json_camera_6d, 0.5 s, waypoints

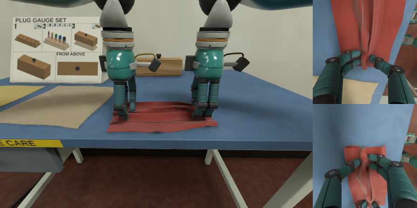R 108 15 320, -1 87 49, -1 49 -87, 19, tips 0 -20 145, 12 16 145, -12 16 145. L -77 17 315, -3 87 49, 0 49 -87, 19, tips 0 18 144, 12 -18 146, -12 -17 146. Base. Head 0 29. Camera 1043, 0 -88 -48
{"right": {"position": [0.108, 0.015, 0.320], "rotation": [1.000, 0.009, -0.005, -0.009, 0.485, -0.874], "gripper": 0.019, "thumb": [0.000, -0.020, 0.145], "index": [0.012, 0.016, 0.145], "middle": [-0.012, 0.016, 0.145]}, "left": {"position": [-0.077, 0.017, 0.315], "rotation": [1.000, 0.023, 0.016, 0.003, 0.492, -0.871], "gripper": 0.019, "thumb": [0.000, 0.018, 0.144], "index": [0.012, -0.018, 0.146], "middle": [-0.012, -0.017, 0.146]}, "base": [0.000, 0.000, 0.000], "head": [0.001, 0.499]}

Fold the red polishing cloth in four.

{"right": {"position": [0.107, -0.007, 0.308], "rotation": [1.000, 0.008, -0.004, -0.008, 0.484, -0.875], "gripper": 0.021, "thumb": [0.000, -0.020, 0.145], "index": [0.012, 0.017, 0.146], "middle": [-0.012, 0.018, 0.146]}, "left": {"position": [-0.077, -0.005, 0.304], "rotation": [1.000, 0.024, 0.017, 0.003, 0.490, -0.872], "gripper": 0.026, "thumb": [0.000, 0.024, 0.146], "index": [0.012, -0.023, 0.147], "middle": [-0.012, -0.023, 0.147]}, "base": [0.000, 0.000, 0.000], "head": [0.002, 0.498]}
